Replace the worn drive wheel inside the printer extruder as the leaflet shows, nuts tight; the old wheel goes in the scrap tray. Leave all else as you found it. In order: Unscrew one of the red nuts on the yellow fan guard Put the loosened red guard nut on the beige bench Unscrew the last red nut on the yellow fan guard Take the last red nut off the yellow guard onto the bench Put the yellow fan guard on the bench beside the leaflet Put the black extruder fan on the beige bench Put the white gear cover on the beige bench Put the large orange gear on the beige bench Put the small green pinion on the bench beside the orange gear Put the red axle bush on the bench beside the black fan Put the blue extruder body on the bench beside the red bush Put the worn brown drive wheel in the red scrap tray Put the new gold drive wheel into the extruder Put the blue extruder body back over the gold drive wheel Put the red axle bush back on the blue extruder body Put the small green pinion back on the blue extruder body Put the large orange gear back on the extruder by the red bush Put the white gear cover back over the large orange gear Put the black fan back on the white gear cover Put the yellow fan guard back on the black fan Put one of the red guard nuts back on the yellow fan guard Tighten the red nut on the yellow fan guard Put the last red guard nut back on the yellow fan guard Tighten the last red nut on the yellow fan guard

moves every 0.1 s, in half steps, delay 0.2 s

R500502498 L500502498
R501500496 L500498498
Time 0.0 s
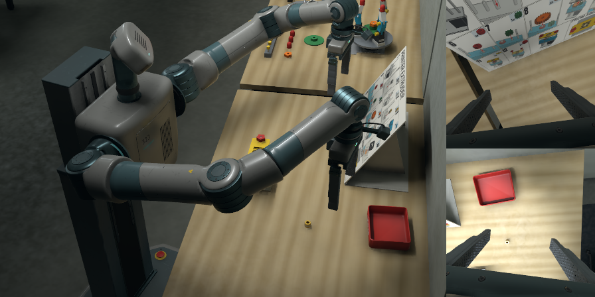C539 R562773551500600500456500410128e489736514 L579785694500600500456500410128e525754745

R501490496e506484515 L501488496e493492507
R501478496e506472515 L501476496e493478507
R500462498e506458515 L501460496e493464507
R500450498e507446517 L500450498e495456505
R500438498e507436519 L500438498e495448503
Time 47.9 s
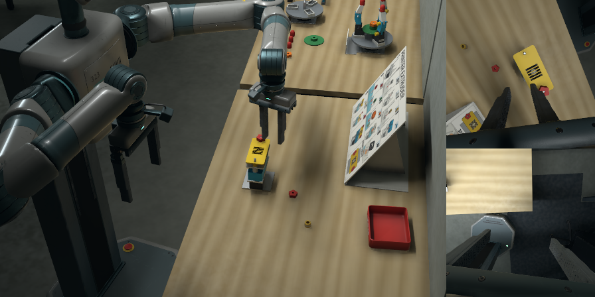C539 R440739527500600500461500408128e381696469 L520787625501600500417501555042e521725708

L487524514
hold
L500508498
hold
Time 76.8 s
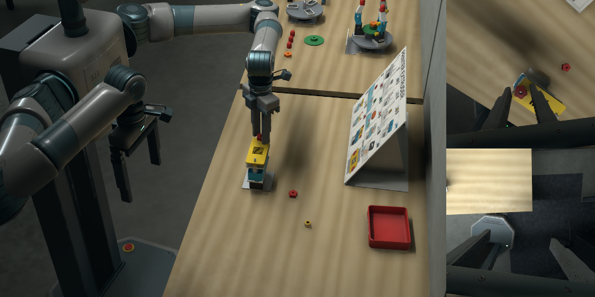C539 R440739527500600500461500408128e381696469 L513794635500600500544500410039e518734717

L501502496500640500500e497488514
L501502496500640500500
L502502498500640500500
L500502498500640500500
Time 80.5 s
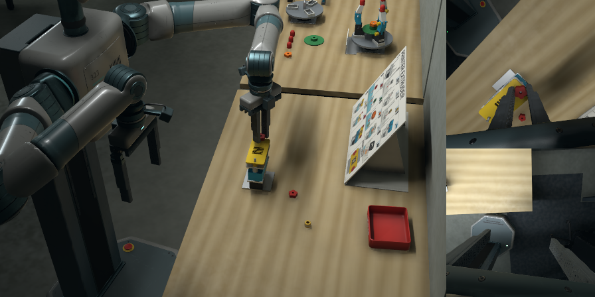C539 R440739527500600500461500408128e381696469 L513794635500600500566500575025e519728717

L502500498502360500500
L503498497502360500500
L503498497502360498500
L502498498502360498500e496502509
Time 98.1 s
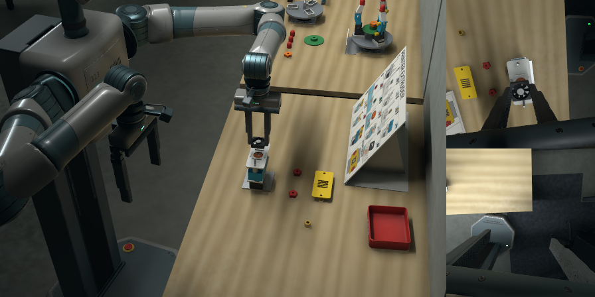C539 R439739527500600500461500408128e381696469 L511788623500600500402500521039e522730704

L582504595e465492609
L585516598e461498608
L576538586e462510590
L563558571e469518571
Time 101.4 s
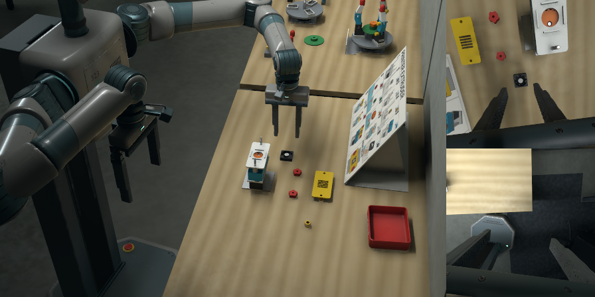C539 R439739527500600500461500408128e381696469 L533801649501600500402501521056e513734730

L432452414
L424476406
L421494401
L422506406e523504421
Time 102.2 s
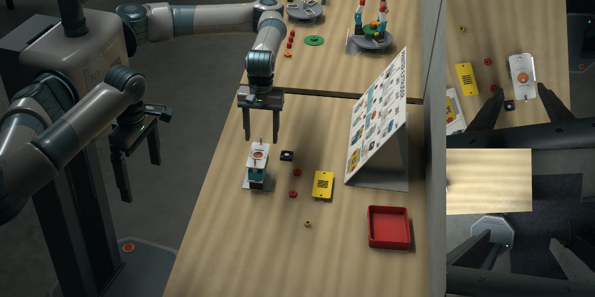C539 R440739527500600500461500408128e381696469 L512789624500600501402500521072e521729706

L499530496
hold
hold
L501502496
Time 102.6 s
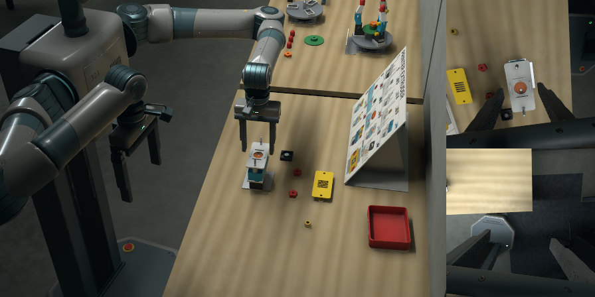C539 R440739527500600500461500408128e381696469 L510797622500600501402500521072e521734703

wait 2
L501506496
L501512496500498498500
L501522496
L500528498
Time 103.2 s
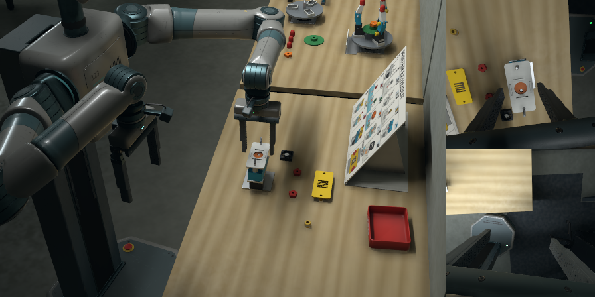C539 R440739527500600500461500408128e381696469 L510797622500600500402500521072e521735703

L502526498
L502520498
hold
L501508496
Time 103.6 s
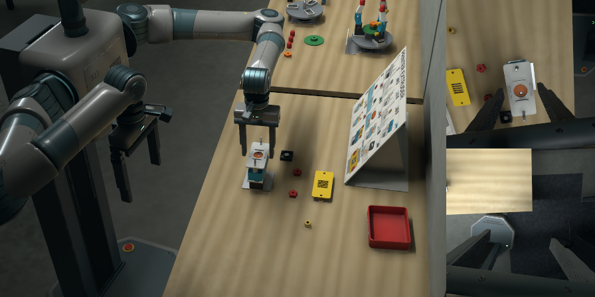C539 R440739527500600500461500408128e381696469 L510801622501600501402500521072e521737703

L501504496
L501504496500500500471
hold
hold
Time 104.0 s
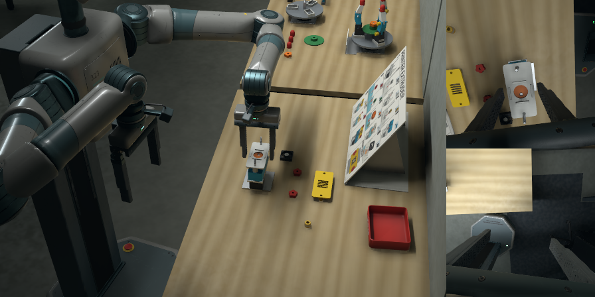C539 R440739527500600500461500408128e381696469 L510802622501600501402501520072e521737703

hold
L500500498
L500490498
L500476498
L503456497
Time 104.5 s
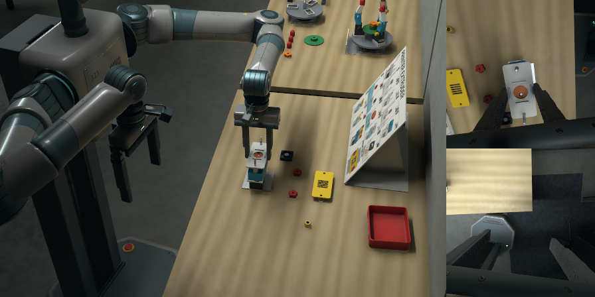C539 R440739527500600500461500408128e381696469 L510802622501600501402501520054e521737703

L501440496
L501430496
L497428493
L488436479
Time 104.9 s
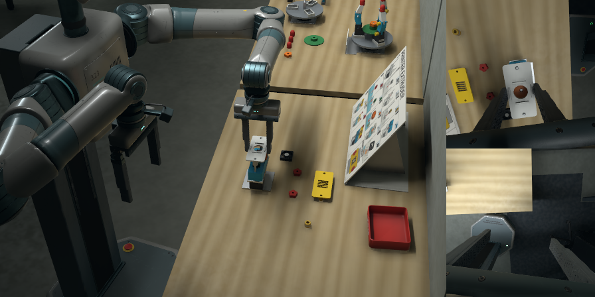C539 R440739527500600500461500408128e381696469 L510794622501600500402501521054e521734703

L473448462
L453470435e511478439
L436486415e510484412
L425498400
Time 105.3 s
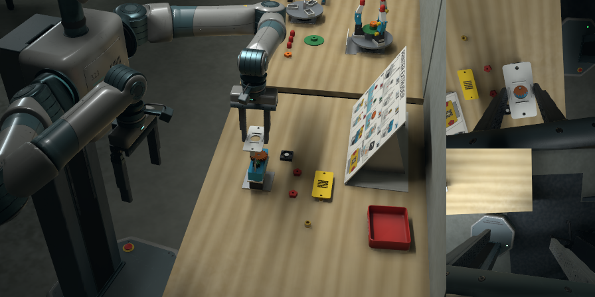C539 R440739527500600500461500408128e381696469 L507783618501600500402501520054e523728700

L422504395500500502500
L422512395
L427524401
L438546417
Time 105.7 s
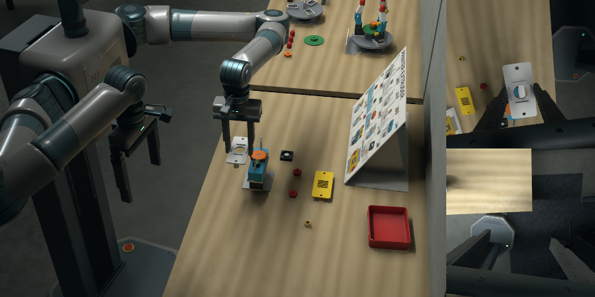C539 R439739527500600500461500408128e381696469 L495782602501600501402500520054e524726681

L453564435
L468582456
L482590472
L493598486
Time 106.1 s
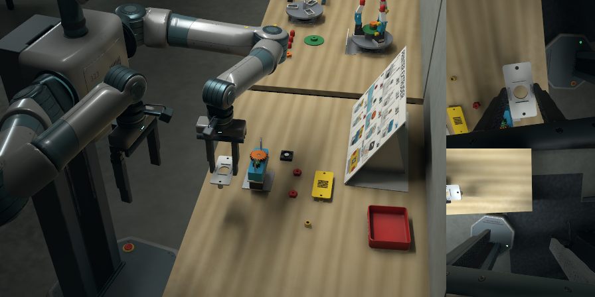C539 R439739527500600500461500408128e381696469 L485788590500600501402500520054e522730663

L497598493
L501600496
L500596498
L501586496
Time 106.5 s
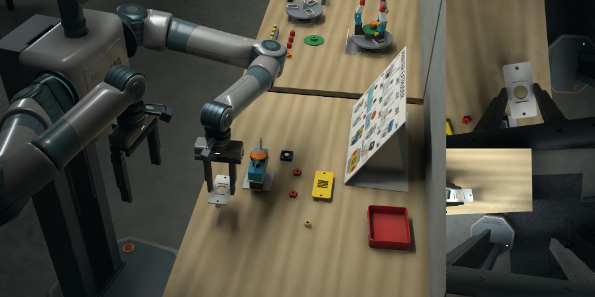C539 R440739527500600500461500408128e381696469 L482804587500600501402500520054e520741660

L502572498
L503554497
L502538498
L501522496
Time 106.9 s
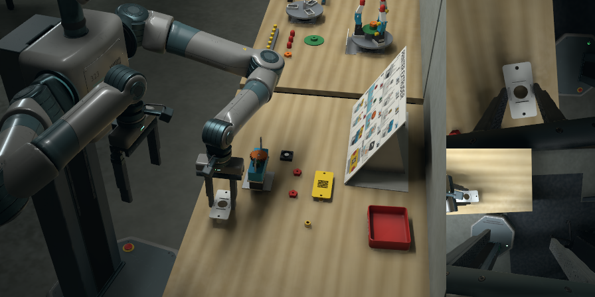C539 R440739527500600500461500408128e381696469 L482820587500600500402500520054e518750662

hold
hold
L500504498
hold
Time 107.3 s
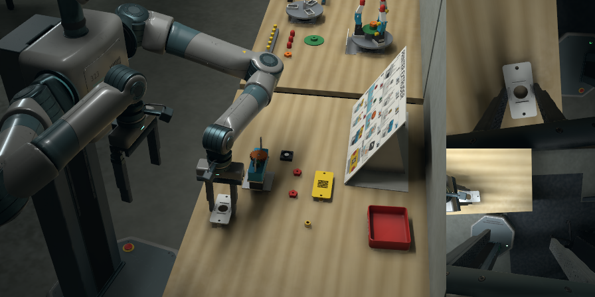C539 R440739527500600500461500408128e381696469 L482823587500600501402500520054e517752662

hold
L500504498500500500517
hold
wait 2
L501496496
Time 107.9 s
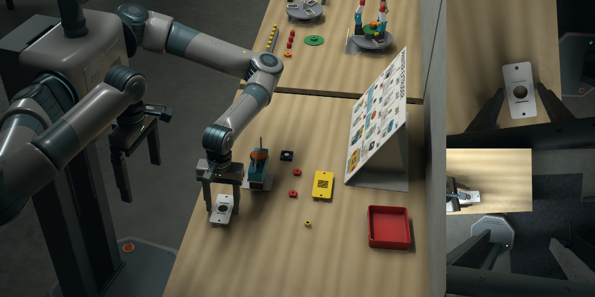C539 R440739527500600500461500408128e381696469 L482823587500600501402500520071e517753662

L503486497
L503464497e510470508
L500438498
L500412498
L500392498
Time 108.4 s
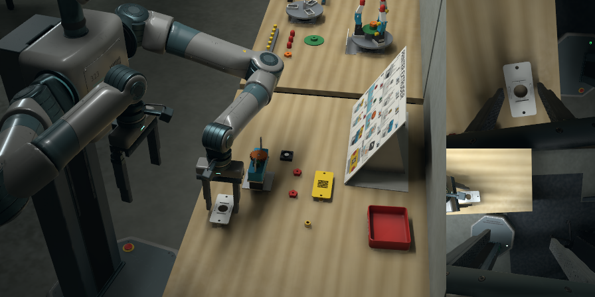C539 R440739527500600500461500408128e381696469 L482821587500600500402500520071e517751662

L507384506
L517382518
L531398539
L548420561
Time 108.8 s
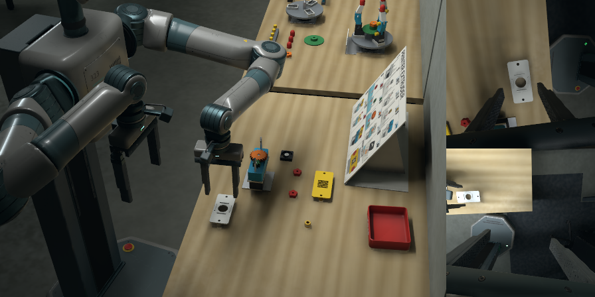C539 R440739527500600500461500408128e381696469 L483804587501600500402501520071e520740661

L563448581
L573474591
L576490596
L575500598
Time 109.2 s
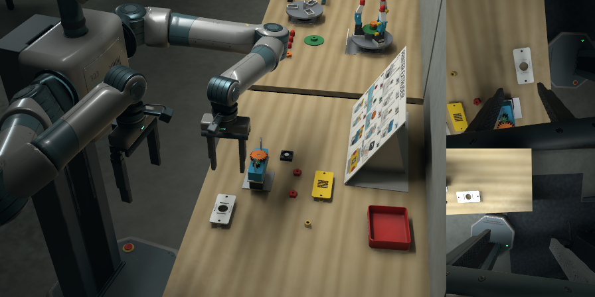C539 R439739527500600500461500408128e381696469 L488789594501600500402501520071e523731671

L576504596
L572512593e486492626
L561528576e483504609
L541554550
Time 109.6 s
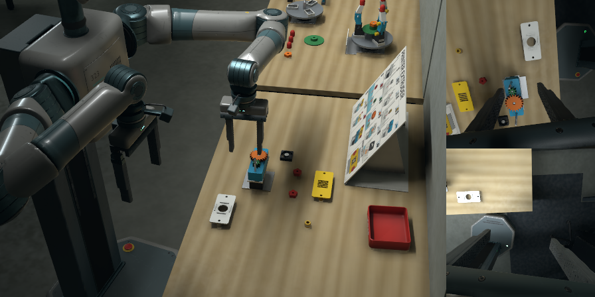C539 R440739527500600500461500408128e381696469 L502787613500600500402500521071e523729692

L520564523
L507560506
L504540499
hold
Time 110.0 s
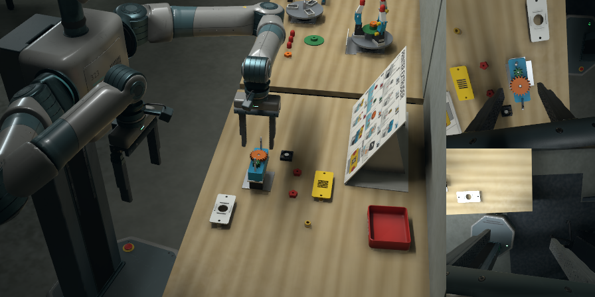C539 R440739527500600500461500408128e381696469 L510794624500600500402500521071e521732705

hold
L500504498
hold
hold
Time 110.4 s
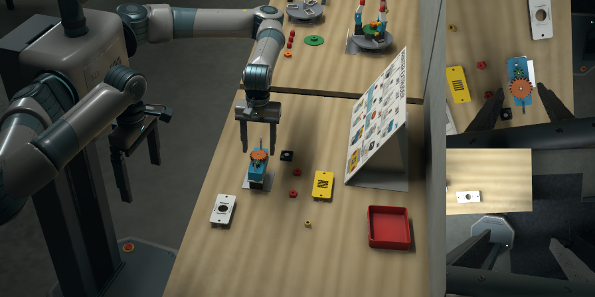C539 R439739527500600500461500408128e381696469 L511799624500600500402500520071e521735705

L501506496
L501512496
L500520498
L500526498
L500526498
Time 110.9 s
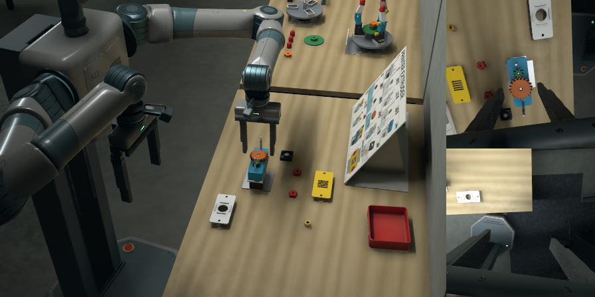C539 R440739527500600500461500408128e381696469 L510799624500600500402500520071e521735705

L500520498
L503514497
hold
hold
